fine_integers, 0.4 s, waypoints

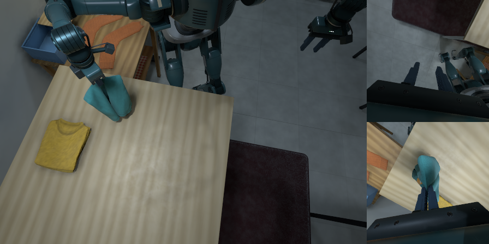R 247 -499 274, -2 -1 -100, 95 32 -2, 4. L 382 308 289, 1 0 -100, -46 -89 0, 42. Base. Camera 688 -368 884, -30 15 -94, 36 93 4
24650,-49867,27447,-18215,-25471,301,443,38155,30764,28872,-30497,7501,-78,4160,0,0,0

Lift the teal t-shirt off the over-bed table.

21086,-59041,27311,-23439,-20700,188,0,38162,30783,28790,-30500,7496,-73,4160,-3,6,0
